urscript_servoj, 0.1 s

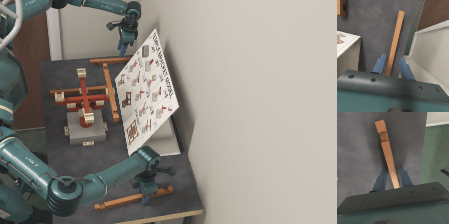R joints 85 55 -99 86 -92 77 25, 502 -336 859, 0 0 -100, 11 -99 0, 34. L joints 94 39 -111 54 -74 90 11, 550 363 905, -21 1 -98, 3 100 0, 38. Torso joints 380. Base. Camera 233 -1152 2200, 24 64 -73, 96 -24 11
servoj([1.4888, 0.9622, -1.7322, 1.5058, -1.6052, 1.3359, 0.4388]) # right
rq_move(175) # right
servoj([1.6470, 0.6795, -1.9295, 0.9425, -1.2936, 1.5663, 0.1898]) # left
rq_move(168) # left
set_torso([0.380])
set_base([0.000, 0.000, 0.0000])

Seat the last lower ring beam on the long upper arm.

servoj([1.4868, 0.9618, -1.7325, 1.5049, -1.6060, 1.3339, 0.4385]) # right
rq_move(236) # right
